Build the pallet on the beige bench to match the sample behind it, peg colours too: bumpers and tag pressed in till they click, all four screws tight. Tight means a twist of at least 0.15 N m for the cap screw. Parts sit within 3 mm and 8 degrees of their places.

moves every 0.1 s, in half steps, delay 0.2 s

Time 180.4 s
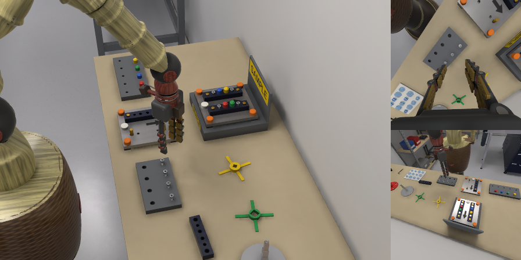C544 R486785520500600501558499582052e423634499

R542498388497528498500
R542498388497528498500
R542500388498530499500
R542500388498530499500
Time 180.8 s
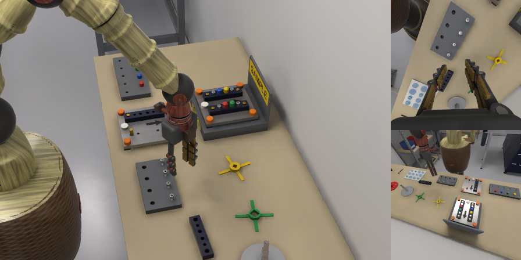C544 R495785497500600501573499568052e427635490

R543508391497530501500
R540524396497530501500
R532552412498530499500
R523582437497530498500
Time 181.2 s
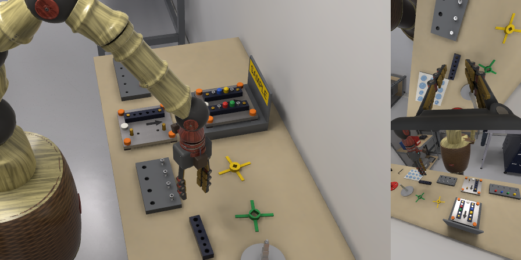C544 R504787476500600501586500551052e434639480

R511594465497526498500
R504586486498522499500
R499562497498516499500
R497540501498510499500
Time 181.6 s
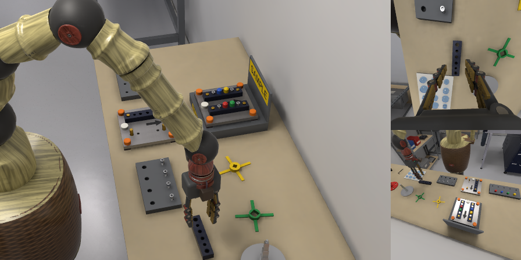C544 R507804467499600501594500534052e445650475

R497520501499506497500
hold
hold
R499498502
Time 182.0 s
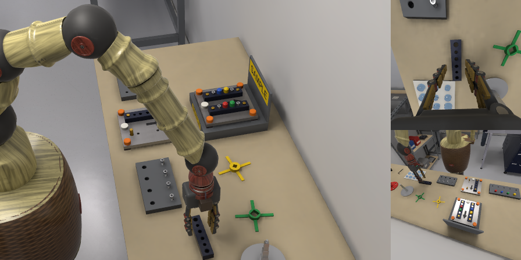C544 R507810466500600500596500529052e448654475

hold
hold
hold
R498496503
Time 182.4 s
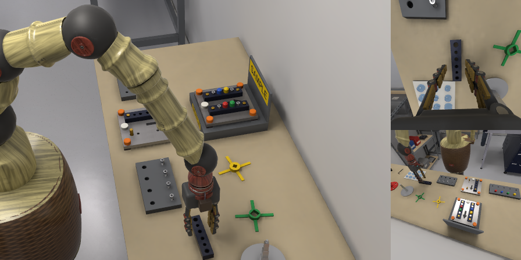C544 R507810467500600500596500529052e449654475

hold
hold
hold
R498512503
R499528506
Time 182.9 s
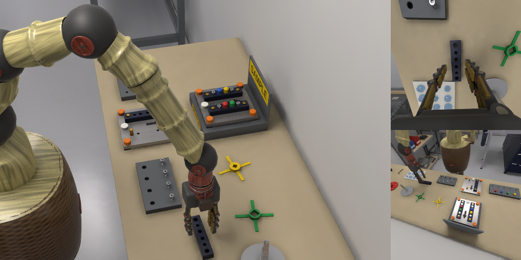C544 R507810467500600500596500529052e448654475

R499538506
R499536502
R497526501
R496516500
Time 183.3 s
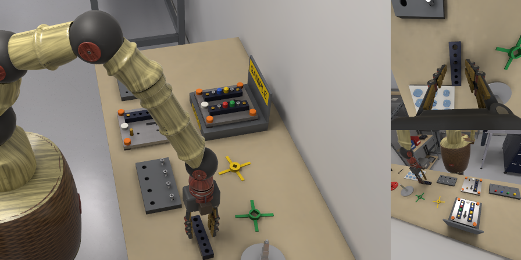C544 R507817468500600500596500529052e452659475

R497504501
R497500501
hold
R500498500500500500460
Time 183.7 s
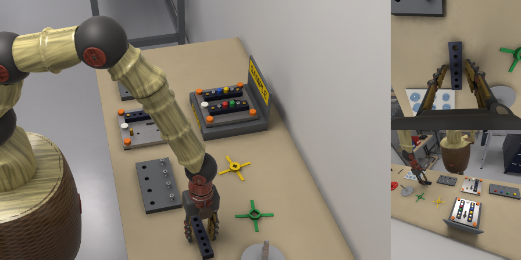C544 R507820468500600500596500529052e454660475

R498498499500500500460
R497496501500500500460
R497496501
R497496501498500499460
R497498501498500499460
